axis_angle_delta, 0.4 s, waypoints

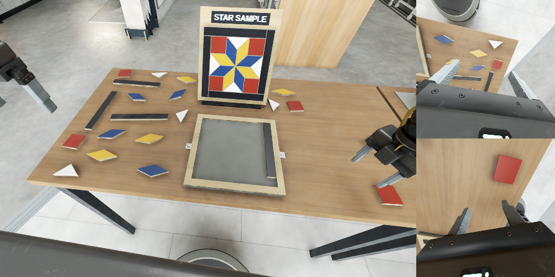R 424 -383 77, 0 1 -100, -87 -49 -1, 70. L 364 431 263, 0 0 -100, 0 100 0, 110. Base. Head 8 52. Camera 125 10 524, 61 9 -79, 14 -99 0

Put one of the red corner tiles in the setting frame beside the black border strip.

right position: -2.4 -7.2 -1.4; rotation: -0.02 0.01 -1.00 20.4
left position: 0.0 0.1 -0.1
base: 0.0 0.0 0.0
